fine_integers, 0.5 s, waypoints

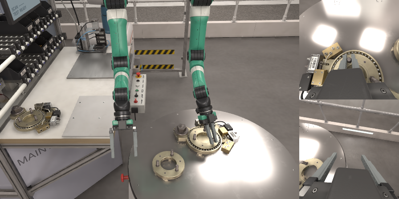R 513 -189 158, 71 0 -71, 0 -100 0, 80. L 369 231 46, 55 21 -81, 35 -94 0, 13. Base. Camera 1162 -115 907, -80 4 -59, 7 100 -2
51346,-18939,15815,-28994,-41,-12016,7964,36914,23141,4612,-28396,-5192,-9252,1294,0,0,0

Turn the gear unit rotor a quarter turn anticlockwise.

51334,-18908,15810,-28995,-41,-12014,7963,36684,23309,4611,-28271,-5535,-9162,5290,-7,-6,-2
